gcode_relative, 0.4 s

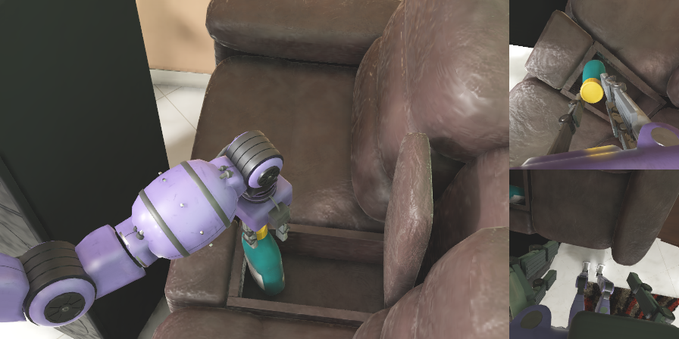R 555 86 864, 0 0 -100, 0 -100 0, 128. L 651 554 630, 5 5 -100, 64 76 7, 37. Camera 697 29 1610, -6 56 -83, 99 12 0

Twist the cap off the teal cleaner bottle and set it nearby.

T1 G91 G1 X0.0 Y0.0 Z0.0 A0.0 B0.0 C0.0 S128.0
T2 G91 G1 X4.5 Y7.8 Z2.1 A0.1 B0.0 C28.1 S0.0
